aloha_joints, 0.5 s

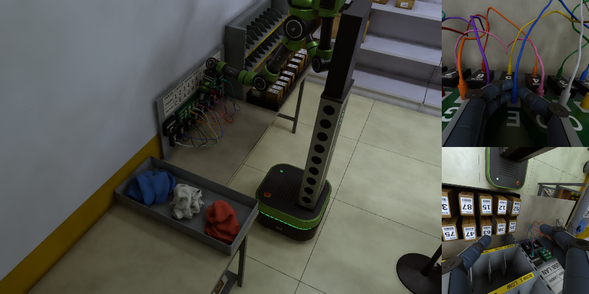R joints 39 -17 142 -1 -108 -138, 300 -322 363, 10 47 -88, -24 87 43, 80, tips 0 -49 146, 12 48 147, -12 48 147. L joints -8 18 73 -40 -91 -80, 601 222 198, 12 0 -99, 0 100 0, 5, tips 0 11 145, 12 -10 146, -12 -12 147. Torso joints 811. Base. Camera -375 1806 1490, 35 -65 -67, -88 -48 1
[-0.140, 0.318, 1.278, -0.706, -1.583, -1.400, 0.04, 0.000, 0.011, 0.145, 0.012, -0.010, 0.146, -0.012, -0.012, 0.147, 0.677, -0.291, 2.480, -0.013, -1.877, -2.401, 0.63, 0.000, -0.049, 0.146, 0.012, 0.048, 0.147, -0.012, 0.048, 0.147, 0.811, 0.000, 0.000, 0.000]

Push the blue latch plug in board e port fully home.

[-0.138, 0.349, 1.231, -0.706, -1.572, -1.394, 0.00, 0.000, -0.007, 0.136, 0.012, 0.003, 0.140, -0.012, 0.005, 0.140, 0.672, -0.288, 2.477, -0.015, -1.878, -2.398, 0.63, 0.000, -0.049, 0.146, 0.012, 0.048, 0.147, -0.012, 0.048, 0.147, 0.811, 0.000, 0.000, 0.000]
